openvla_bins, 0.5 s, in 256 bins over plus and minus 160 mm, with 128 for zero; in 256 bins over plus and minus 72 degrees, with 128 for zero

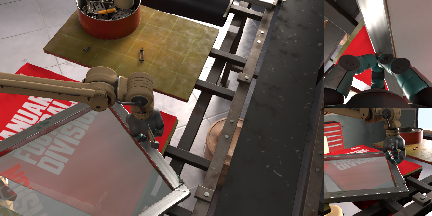R -48 79 1106, 4 58 82, -98 -12 14, 2, tips 0 -14 116, 9 5 118, -8 5 118. Camera 1001, 6 -58 -81

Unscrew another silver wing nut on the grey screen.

130 127 127 127 129 128 17 128 124 129 134 131 128 123 131 128
